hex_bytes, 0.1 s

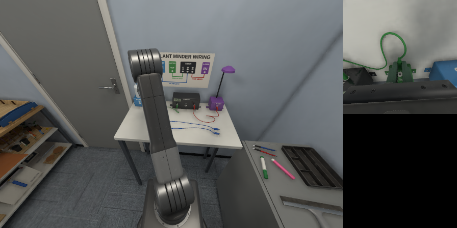R -112 577 769, 3 93 36, -100 0 9, 9. Base. Head 1 41. Camera 1506, 0 65 76, 100 0 0

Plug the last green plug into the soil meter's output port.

7E67EF80580681E800FF4800800800800800
